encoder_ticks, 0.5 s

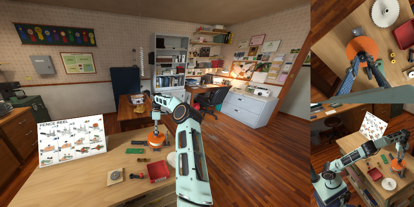R joints 37 56 45 57 -36 80 -66, 641 -192 153, 0 0 -100, -91 42 0, 25. Torso joints 330. Camera 5 98 682, 84 -37 -39, -40 -92 0
2472,2680,2559,2693,1636,2955,1298,25,330

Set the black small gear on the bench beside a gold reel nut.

2464,2666,2561,2657,1646,2996,1286,14,330
